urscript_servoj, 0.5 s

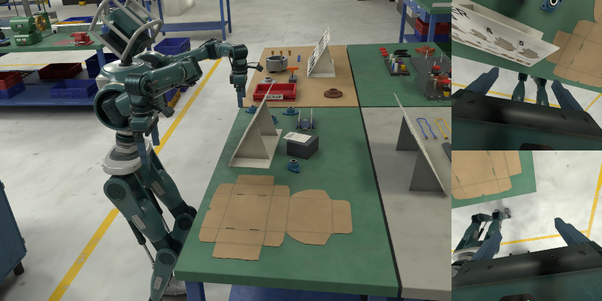R joints 114 -3 75 105 62 98 73, 260 -522 407, 0 0 -100, 0 -100 0, 110. L joints 99 34 -85 97 -82 99 -116, 464 127 314, 0 0 -100, 0 -100 0, 110. Torso joints 455. Base. Camera 691 -1626 986, -16 87 -46, 99 14 -8
servoj([1.9938, -0.0441, 1.3065, 1.8246, 1.0865, 1.7156, 1.2678]) # right
rq_move(0) # right
servoj([1.7214, 0.5868, -1.4822, 1.6855, -1.4247, 1.7264, -2.0254]) # left
rq_move(0) # left
set_torso([0.455])
set_base([0.000, 0.000, 0.0000])

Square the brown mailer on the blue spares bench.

servoj([1.9935, -0.0431, 1.3070, 1.8236, 1.0868, 1.7154, 1.2681]) # right
servoj([1.7215, 0.5860, -1.4822, 1.6849, -1.4248, 1.7265, -2.0252]) # left
set_base([0.018, -0.082, -0.0253])
